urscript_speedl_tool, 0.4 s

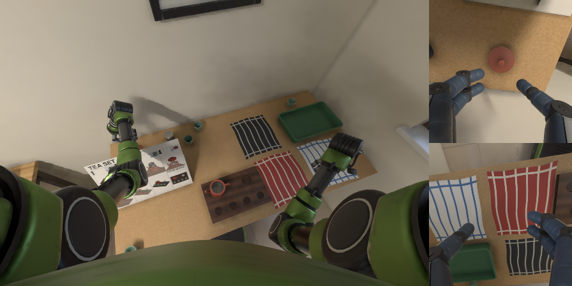R 499 712 281, 0 100 0, -96 0 -28, 77, tips 0 -48 145, 12 47 147, -12 47 147. L -484 815 472, 0 100 0, -93 0 -37, 46, tips 0 32 145, 12 -31 146, -12 -31 146. Base. Camera 1715, 0 88 48, 100 0 0

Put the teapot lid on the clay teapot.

speedl(in_tool([0.000, 0.000, 0.000, 0.00, 0.00, 0.00]), a=5) # right
rq_move(98) # right
set_thumb([0.000, 0.000, 0.000]) # right
set_index([0.000, 0.000, 0.000]) # right
set_middle([0.000, 0.000, 0.000]) # right
speedl(in_tool([-0.002, -0.001, 0.101, 0.02, 0.00, -0.07]), a=5) # left
rq_move(165) # left
set_thumb([0.000, 0.008, 0.001]) # left
set_index([0.000, -0.004, 0.003]) # left
set_middle([0.000, -0.003, 0.004]) # left
set_base([0.000, 0.000, 0.000])
